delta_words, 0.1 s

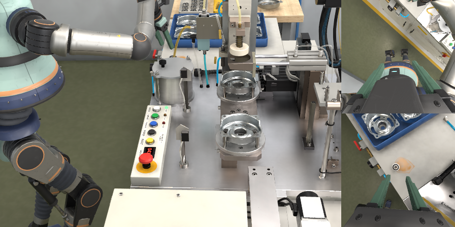R -63 840 1759, 26 93 26, 72 0 -69, 44. L -370 545 1667, 0 100 0, 64 0 -77, 80. Camera 926, -3 55 83, 100 5 0

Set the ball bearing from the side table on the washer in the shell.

R right 13 down 26 away 21 ccw 2 L right 0
